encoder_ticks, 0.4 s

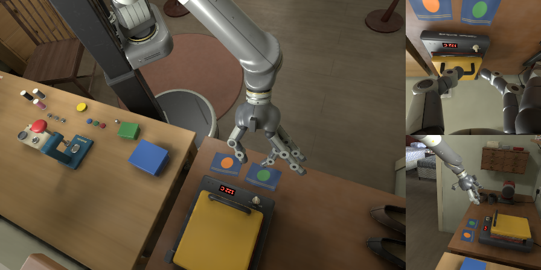R joints 80 33 18 91 -69 54 -5, 215 -708 212, -26 -49 -83, 78 -62 12, 34, tips 0 -32 176, 30 121 160, 0 25 178, -30 121 160. Torso joints 725. Camera 77 -901 834, 5 47 -88, 92 -37 -15
2960,2429,2249,3085,1268,2657,1994,34,0,-32,176,30,121,160,0,25,178,-30,121,160,725

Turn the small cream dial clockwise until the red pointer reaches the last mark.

3038,2524,2304,3014,1304,2602,1715,14,0,-21,173,30,121,159,0,11,174,-30,120,160,725
